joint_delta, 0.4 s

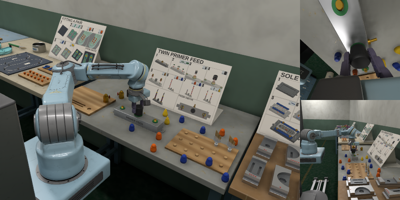R joints -51 92 -99 122 45 124 166, 484 6 67, 0 1 -100, 99 -17 0, 39. Torso joints 507. Base. Camera -342 -562 662, 76 45 -47, 54 -84 7

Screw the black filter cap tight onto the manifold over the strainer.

R501517486500490530557491 B500500500
